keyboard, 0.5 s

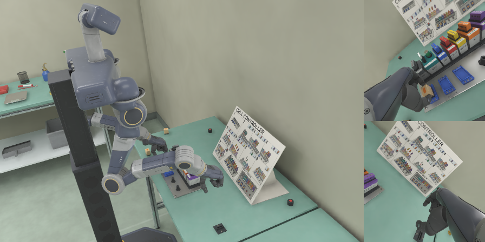R 42 843 939, 0 100 0, 89 0 46, 26, tips 15 19 124, 15 75 126, 6 43 74, -10 40 66, -21 39 60. L -202 938 1315, 0 100 0, -92 0 -40, 11, tips 15 -29 124, 15 -66 125, 7 -45 62, -10 -43 56, -22 -42 51. Base. Camera 986, -5 49 87, 100 9 0

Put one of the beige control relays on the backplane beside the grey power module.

L> f3 x11 thumb -2 10 4 index -1 -9 3
